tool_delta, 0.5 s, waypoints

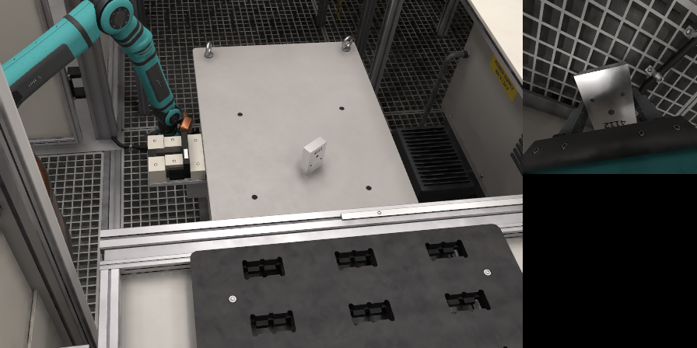R -260 1721 1545, 0 100 1, -72 -1 69, 72. Camera 1795, 5 76 64, 100 -6 0

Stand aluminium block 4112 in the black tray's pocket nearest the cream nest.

R524487315501436502490
